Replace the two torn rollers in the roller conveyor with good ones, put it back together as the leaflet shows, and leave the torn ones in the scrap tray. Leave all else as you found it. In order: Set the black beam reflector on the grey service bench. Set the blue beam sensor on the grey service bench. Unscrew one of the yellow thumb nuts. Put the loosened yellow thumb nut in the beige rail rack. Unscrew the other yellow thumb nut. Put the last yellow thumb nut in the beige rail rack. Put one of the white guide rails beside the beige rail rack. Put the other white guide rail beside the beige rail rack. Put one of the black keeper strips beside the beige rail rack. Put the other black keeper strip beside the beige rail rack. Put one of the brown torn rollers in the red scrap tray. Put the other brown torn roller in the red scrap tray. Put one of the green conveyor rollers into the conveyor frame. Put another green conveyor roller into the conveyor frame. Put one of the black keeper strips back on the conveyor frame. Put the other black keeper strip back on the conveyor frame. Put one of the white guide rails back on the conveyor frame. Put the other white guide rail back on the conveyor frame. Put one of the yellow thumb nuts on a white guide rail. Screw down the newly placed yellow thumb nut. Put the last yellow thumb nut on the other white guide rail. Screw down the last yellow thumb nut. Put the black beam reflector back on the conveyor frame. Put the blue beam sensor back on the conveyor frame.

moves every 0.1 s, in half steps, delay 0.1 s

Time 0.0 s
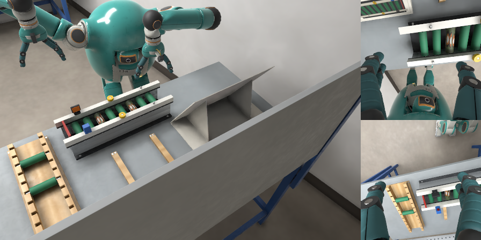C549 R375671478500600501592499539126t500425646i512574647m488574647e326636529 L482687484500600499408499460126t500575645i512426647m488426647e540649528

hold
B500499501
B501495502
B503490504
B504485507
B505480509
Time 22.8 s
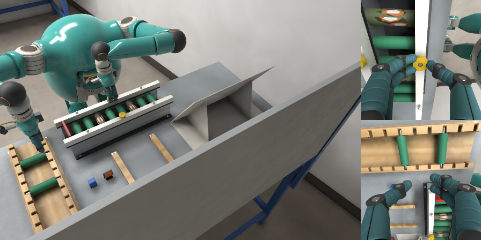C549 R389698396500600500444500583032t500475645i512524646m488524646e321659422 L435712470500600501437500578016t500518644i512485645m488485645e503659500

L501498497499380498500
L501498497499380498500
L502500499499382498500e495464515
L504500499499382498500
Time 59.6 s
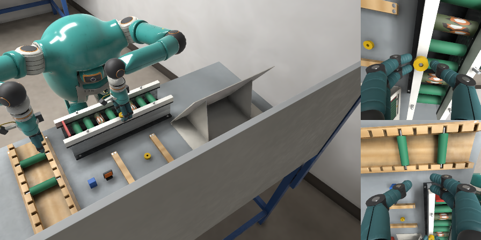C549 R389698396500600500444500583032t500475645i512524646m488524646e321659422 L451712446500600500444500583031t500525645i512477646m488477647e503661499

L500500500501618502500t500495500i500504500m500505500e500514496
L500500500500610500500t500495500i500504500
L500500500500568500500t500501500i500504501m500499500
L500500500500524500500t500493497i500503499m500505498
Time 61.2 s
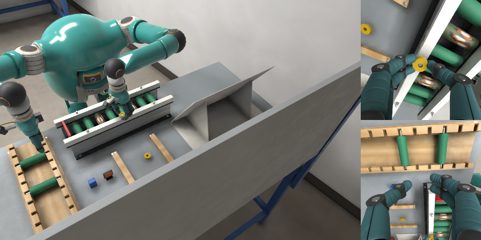C549 R389698396500600500444500583032t500475645i512524646m488524646e321659422 L451712446500600500411500545017t500518645i512485645m488484646e503659500

L502498499500382500500
L503500501500382500500e494474507
L501500502502382499500t500480491i500511496m500517493
L501500502501380497500
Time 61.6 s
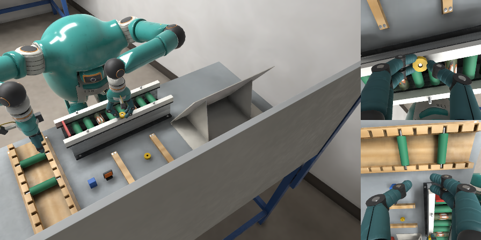C549 R389698396500600500444500583032t500475645i512524646m488524646e321659422 L451712446500600500409500458017t500518645i512485645m488484646e502654501

L501500502499380498500
L501500502500382500500e489474506
L501500502500382500500
L501500502502382499500
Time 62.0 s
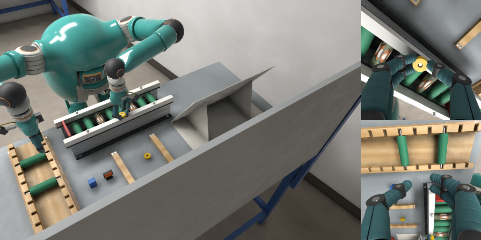C549 R389698396500600500444500583032t500475645i512524646m488524646e321659422 L451712446500600500476500403017t500518645i512485645m488484646e500649503

L501500502502382499500
L499500503499382498500e484468508
L499500503499382498500
L499500503502380499500
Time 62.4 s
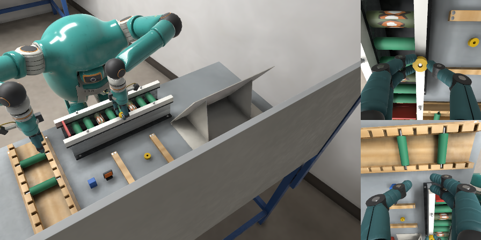C549 R389698396500600500444500583032t500475645i512524646m488524646e321659422 L451712446500600500561500421017t500518645i512485645m488484646e497643504

L498500501502380499500t500485494i500508497m500513495
L498500501499382498500t500495498i500503499m500505498
L500500500499390498500t500501500i500499500m500499500e477470508
L500500500500432500500t500502500i500498500m500498500
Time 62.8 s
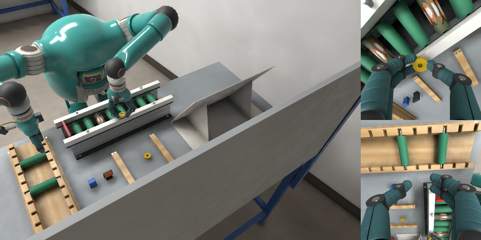C549 R389698396500600500444500583032t500475645i512524646m488524646e321659422 L451712446500600500600500499018t500519645i512485645m488483646e493637506

L500500500500484500500t500503500i500497500m500497500
L500500500500546500500t500503500i500496500m500496500
L500500500501594502500t500503500
L500500500501614502500i500497500m500497500
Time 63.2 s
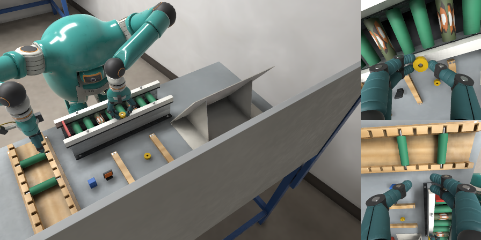C549 R389698396500600500444500583032t500475645i512524646m488524646e321660422 L451712446500600500599500513025t500522645i512482646m488480646e492636506

L501500497500618500500i500498500m500498500e516526492
L500500500500620500500i500497501
L500500500501618502500t500501500m500499500
L500502500501618502500
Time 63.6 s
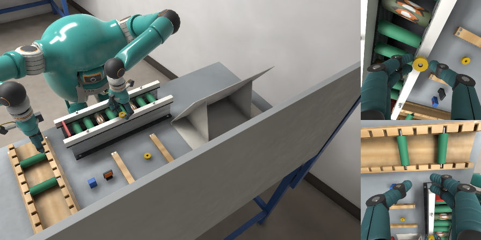C549 R389698396500600500444500583032t500475645i512524646m488524646e321659422 L451712446500600500573500432030t500524645i512478646m488477647e496642504

L500500500499618503500i500499500e511522494
L500500500498618501500i500499500
L498500501498620501500
L500502500500618500500
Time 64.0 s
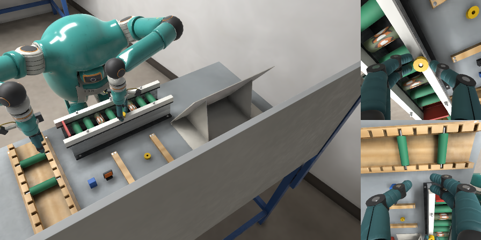C549 R389698396500600500444500583032t500475645i512524646m488524646e321659422 L451712446500600500493500400031t500525645i512477646m488476647e500648503

L500500500500618500500e506520493
L500500500501618502500
L500500500501618502500
L500502500500618500500e504520494
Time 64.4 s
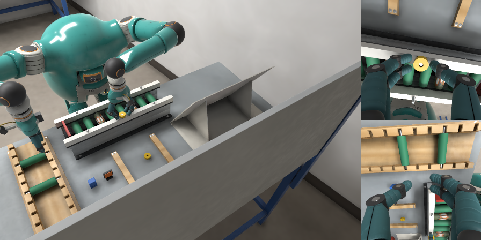C549 R389698396500600500444500583032t500475645i512524646m488524646e321659422 L451712446500600500417500444032t500525645i512476646m488476647e501653502

L500500500500618500500
L498500501501618502500
L499500498499618503500
L500500500500618500500e504512499
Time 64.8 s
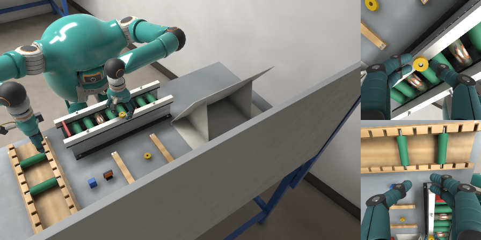C549 R389698396500600500444500583032t500475645i512524646m488524646e321659422 L451712446500600500404500529032t500525645i512476646m488476647e502658500

L500500500500620500500t500496500i500504500m500504500
L500500500500620500500i500505500m500505500
L500502500501618502500t500496500m500505500
L500500500501618502500t500496500i500505500m500505500
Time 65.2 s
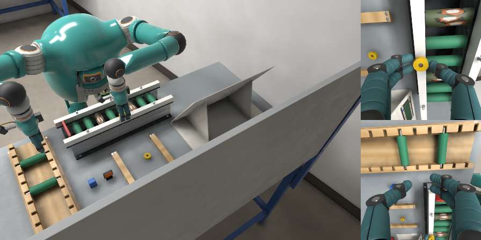C549 R389698396500600500444500583032t500475645i512524646m488524646e321659422 L451712446500600500464500593026t500522645i512479646m488479647e503662499

L500500500500610500500t500500501i500501500m500501500e501510497
L500500500500568500500t500495498i500503499m500503499
L500500500500524500500t500487495i500508497m500509497
Lt500482492i500512495m500513495
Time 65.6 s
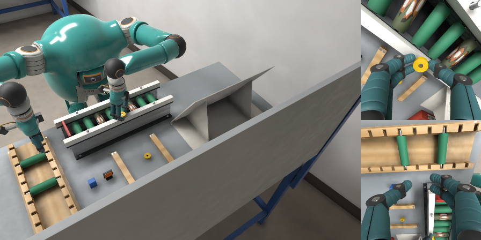C549 R389698396500600500444500583032t500475645i512524646m488524646e321660422 L451712446500600500536500593022t500521646i512482646m488482647e503665498

Lt500487495i500508497m500509496
L499498498500490500500t500486495i500509497m500510496
L499498498500450500500
L499498498500406500500i500509497m500511496
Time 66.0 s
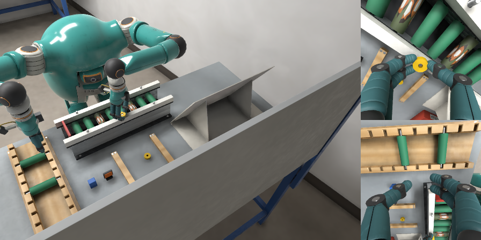C549 R389698396500600500444500583032t500475645i512524646m488524646e321660422 L451712446500600500535500594017t500519645i512485645m488484646e503665498

L500498500500384500500t500483493i500511496m500512495
L500498500499382498500t500481492i500512496m500514495e498478507
L500498500499382498500t500480491i500513495m500515494
L502498499500382500500
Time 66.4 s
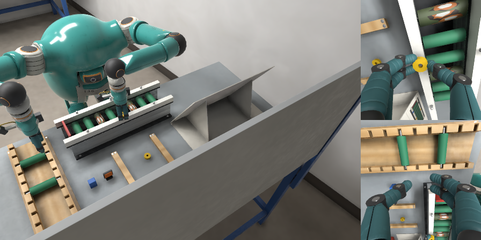C549 R389698396500600500444500583032t500475645i512524646m488524646e321659422 L451712446500600500458500591017t500518645i512485645m488484646e503662499

L502498499500382500500
L502498499501380497500e496478506
L502498499501380497500
L502498499500380500500e494474507
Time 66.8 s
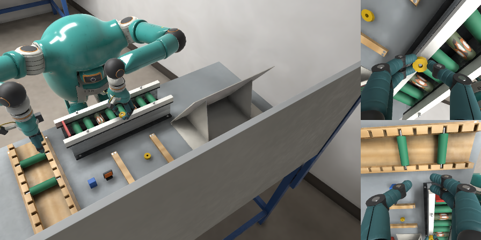C549 R389698396500600500444500583032t500475645i512524646m488524646e321659422 L451712446500600500403500524017t500518645i512485645m488484646e502658500

L503498501500382500500
L501498502499382498500
L501498502501382497500
L501498502500382500500e492474507
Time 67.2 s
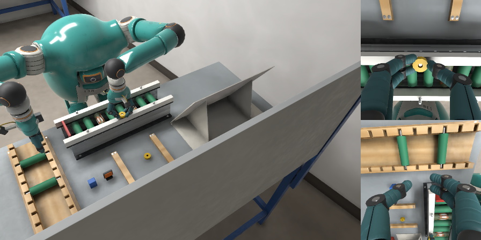C549 R389698396500600500444500583032t500475645i512524646m488524646e321659422 L451712446500600500421500439017t500518645i512485645m488484646e501653501

L501498502500382500500
L501498502501380497500
L501498502501380497500
L499498503500382500500e489470510
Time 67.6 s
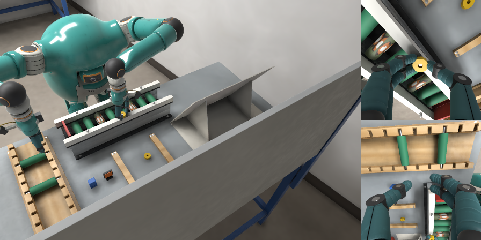C549 R389698396500600500444500583032t500475645i512524646m488524646e321659422 L451712446500600500499500400016t500518645i512485645m488484646e499648503

L499498503500382500500
L499498503500382500500
L498498501502382499500
L498498501502382499500t500486494i500510496m500511496
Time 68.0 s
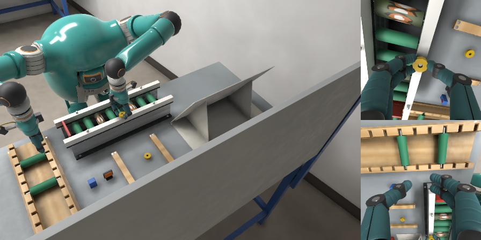C549 R389698396500600500444500583032t500475645i512524646m488524646e321659422 L451712446500600500577500436016t500518645i512485645m488484646e497642505

L498498501499382498500t500495499i500504499m500504499e477466508
L500498500499390498500t500501500i500499500m500499500
L500500500500430500500t500502500i500498500m500498500
L500500500500484500500t500503500i500497500m500497500
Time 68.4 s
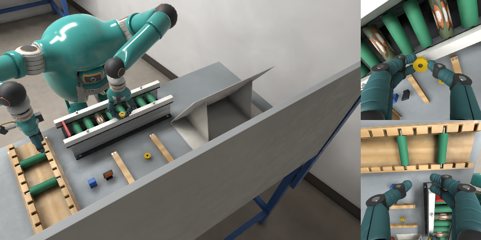C549 R389698396500600500444500583032t500475645i512524646m488524646e321659422 L451712446500600500598500518019t500519645i512484646m488483646e492636506

L500500500500546500500t500503500i500496500m500496500
L500500500500594500500
L500500500501616502500i500496500m500497500
L500500500501618502500t500501500m500497500e517526494
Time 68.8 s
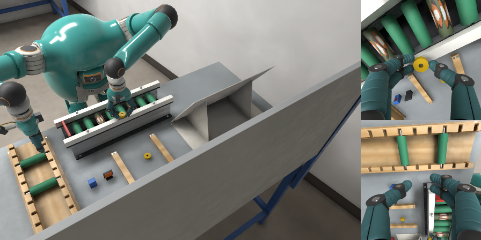C549 R389698396500600500444500583032t500475645i512524646m488524646e321659422 L451712446500600500600500493026t500523645i512480646m488479646e494638505

L500502500500618500500t500501500
L500500500500618500500i500498500
L500500500501618502500t500501500
L500500500499620503500e513524495
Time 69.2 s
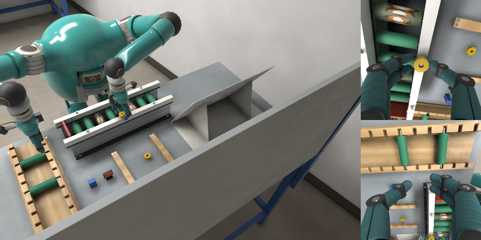C549 R389698396500600500444500583032t500475645i512524646m488524646e321659422 L451712446500600500557500417030t500524645i512477646m488477646e498644504

L500502500498618501500
L500500500500618500500i500499500
L500500500501618502500
L499500498501618502500e507520495
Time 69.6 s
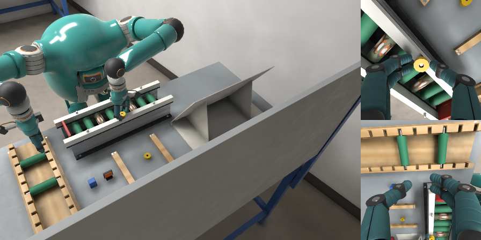C549 R389698396500600500444500583032t500475645i512524646m488524646e321659422 L451712446500600500470500404031t500525645i512476646m488477646e500650502

L500500500500618500500
L498500501498620501500
L498500501499620503500
L500500500500618500500e505518496
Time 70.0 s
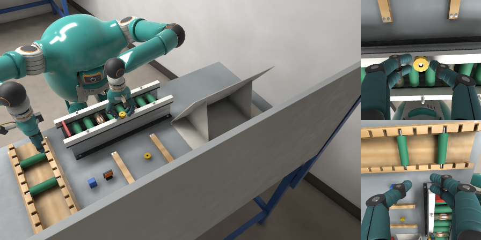C549 R389698396500600500444500583032t500475645i512524646m488524646e321659422 L451712446500600500407500464032t500525645i512476646m488477646e502655501

L500500500500618500500
L499500498500618500500
L502502499501618502500e503514497
L500500500501618502500t500496500i500503500m500503500
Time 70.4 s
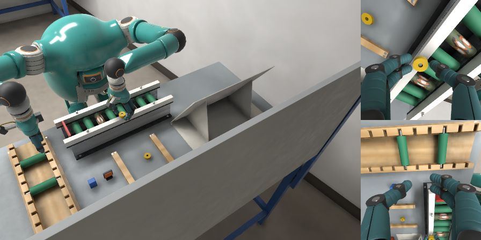C549 R389698396500600500444500583032t500475645i512524646m488524646e321659422 L451712446500600500413500550032t500525645i512476646m488477646e503660500

L500500500500618500500t500495500i500509500m500504500
L500502500500620500500
L500500500501620502500t500495500i500504500m500504500
L500500500501610502500t500501500i500503500m500504500
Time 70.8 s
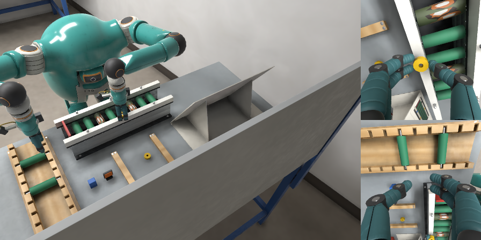C549 R389698396500600500444500583032t500475645i512524646m488524646e321659422 L451712446500600500485500599023t500521645i512482646m488480646e503663499

L500500500500568500500t500501500m500504501
Lt500492497i500504499m500504499
L500500500500504500500t500482494i500510497m500508497
Lt500482493i500510496
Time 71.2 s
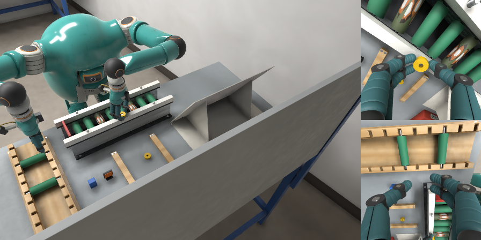C549 R389698396500600500444500583032t500475645i512524646m488524646e321659422 L451712446500600500537500593021t500522646i512483646m488483647e503666498

Li500511495m500508496
L499500498500490500500t500481492i500514494m500511495e498490501
L499500498500450500500t500479491i500516494m500513495
L499498498499406498500i500515494
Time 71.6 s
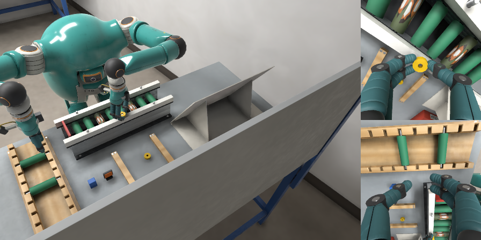C549 R389698396500600500444500583032t500475645i512524646m488524646e321659422 L451712446500600500535500594018t500519645i512484646m488483646e503665498

L501498497499384498500i500514495
L501498497500380500500
L502500499500380500500e498480505
L502500499499382498500
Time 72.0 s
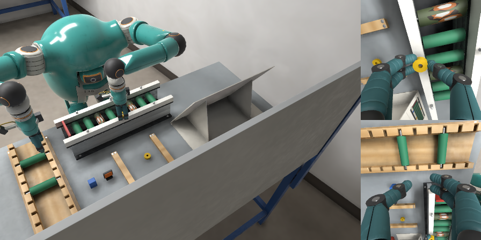C549 R389698396500600500444500583032t500475645i512524646m488524646e321660422 L451712446500600500458500591018t500519645i512485646m488483646e503663499

L502500499499382498500
L502500499500380500500e499478509
L503498501500380500500
L503500501501382497500
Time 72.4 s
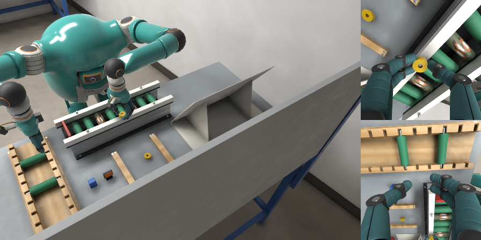C549 R389698396500600500444500583032t500475645i512524646m488524646e321659422 L451712446500600500403500524018t500519645i512485646m488483646e502658500

L503500501501382497500
L501500502500382500500e494476507
L501500502500382500500
L501500502502382499500
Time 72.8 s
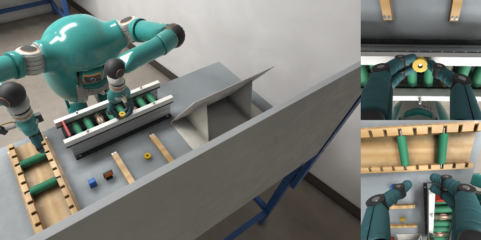C549 R389698396500600500444500583032t500475645i512524646m488524646e321659422 L451712446500600500421500439018t500519645i512485646m488483646e501653501

L501500502502382499500
L499500503501382497500e490472508
L499500503501382497500
L499500503500380500500
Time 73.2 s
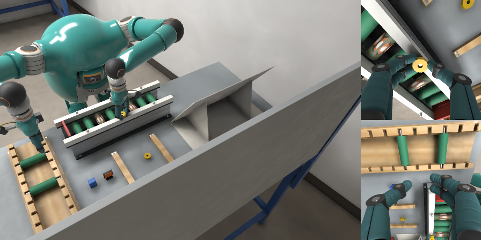C549 R389698396500600500444500583032t500475645i512524646m488524646e321659422 L451712446500600500498500400018t500519645i512485646m488483646e500648503

L499500503500380500500
L498500501500382500500e481468507
L498500501501382497500
L498500501501382497500t500485494i500511496m500511496
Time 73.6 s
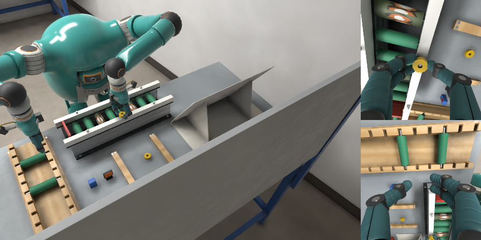C549 R389698396500600500444500583032t500475645i512524646m488524646e321659422 L451712446500600500577500436018t500519645i512485646m488483646e497642505

L497500499500382500500t500495498i500504499m500504499
L499500498500390500500t500501500i500499500m500499500
L499500498500430500500t500502500i500498500m500498500
L499500498500482500500t500502500i500497500m500496500
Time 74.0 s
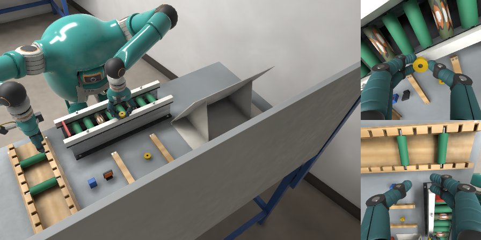C549 R389698396500600500444500583032t500475645i512524646m488524646e321659422 L451712446500600500597500524021t500521645i512483646m488482646e492636506

L500500500500546500500t500503500i500496500m500496500
L500500500500592500500
L501500502500612500500t500502500e518524496
L500500500501614502500i500497500m500498500
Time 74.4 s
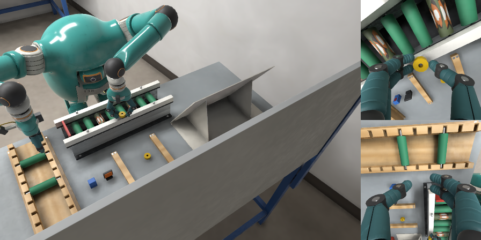C549 R389698396500600500444500583032t500475645i512524646m488524646e321659422 L451712446500600500600500494028t500524645i512480646m488478646e494639505

L500500500501614502500
L502500499498616501500e515524494
L500502500498616501500i500498500
L498500501501614502500
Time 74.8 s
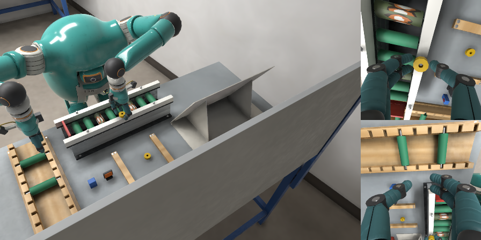C549 R389698396500600500444500583032t500475645i512524646m488524646e321659422 L451712446500600500559500419031t500525646i512477646m488477646e498644504

L500500500501614502500
L499500498500614500500e506520493
L500502500500614500500
L500500500500616500500
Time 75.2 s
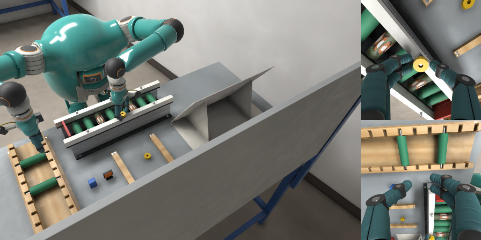C549 R389698396500600500444500583032t500475645i512524646m488524646e321659422 L451712446500600500477500403032t500525646i512476646m488477646e500650502

L500500500501616502500e508518497
L500500500501614502500
L498500501499614503500
L500500500498614501500
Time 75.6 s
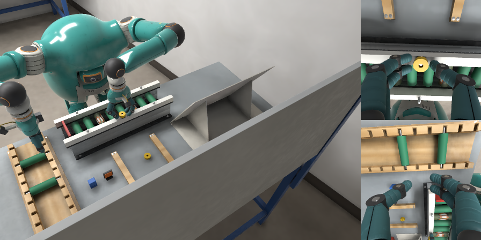C549 R389698396500600500444500583032t500475645i512524646m488524646e321659422 L451712446500600500411500455032t500525646i512476646m488477646e501654501

L500500500500616500500
L500500500500616500500e502516495
L500502500501614502500
L500500500501614502500
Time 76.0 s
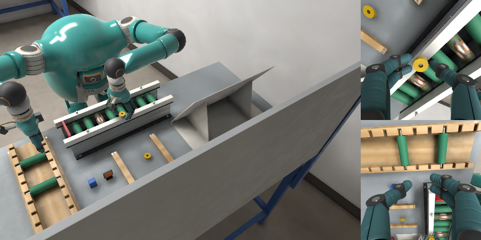C549 R389698396500600500444500583032t500475645i512524646m488524646e321659422 L451712446500600500408500540032t500525646i512476646m488476646e503659500

L500502500500614500500e503516497
L500500500498616501500t500496500i500503500m500503500
L500500500501616502500t500495500i500504500m500504500
L500500500500614500500t500495500i500504500e500514496
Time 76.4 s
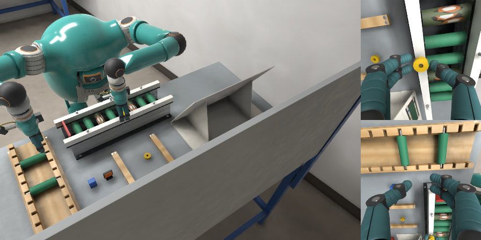C549 R389698396500600500444500583032t500475645i512524646m488524646e321659422 L451712446500600500482500598029t500523646i512477646m488478646e503664499

L500500500500614500500t500495500i500504500m500504500
L500500500500608500500t500501500i500504501m500504501
L499500498501566502500t500501499i500504500m500504500
L499500498500524500500t500494498i500502499m500502499
